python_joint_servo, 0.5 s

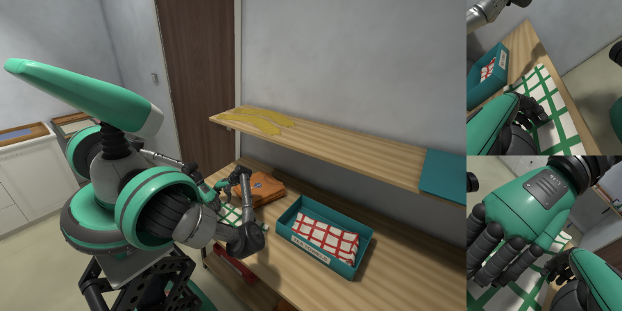R joints 44 23 -50 90 76 -78 -58, 430 7 55, 0 2 -100, -23 97 2, 54, tips 15 12 124, 21 81 125, 4 82 125, -12 82 121, -28 84 109. L joints 57 47 -83 120 68 -48 -16, 324 0 52, -1 -2 -100, -8 100 -2, 54, tips 15 -12 124, 21 -82 125, 4 -81 125, -12 -82 121, -28 -84 109. Torso joints 279. Base. Camera -120 -588 786, 63 59 -51, 68 -74 -1
right.servo_j([0.767, 0.404, -0.876, 1.564, 1.320, -1.367, -1.018])
right.gripper.move(0.054)
right.move_thumb(0.015, 0.012, 0.124)
right.move_index(0.021, 0.081, 0.125)
right.move_middle(0.004, 0.082, 0.125)
right.move_ring(-0.012, 0.082, 0.121)
right.move_little(-0.028, 0.084, 0.109)
left.servo_j([1.002, 0.815, -1.441, 2.100, 1.187, -0.846, -0.282])
left.gripper.move(0.054)
left.move_thumb(0.015, -0.012, 0.124)
left.move_index(0.021, -0.082, 0.125)
left.move_middle(0.004, -0.081, 0.125)
left.move_ring(-0.012, -0.082, 0.121)
left.move_little(-0.028, -0.084, 0.109)
torso.move(0.279)
base.move(0.000, 0.000, 0.000)

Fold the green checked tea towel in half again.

right.servo_j([0.731, 0.382, -0.898, 1.480, 1.302, -1.312, -1.103])
right.move_middle(0.004, 0.081, 0.125)
left.servo_j([0.939, 0.791, -1.474, 2.022, 1.136, -0.778, -0.317])
left.move_index(0.021, -0.081, 0.125)
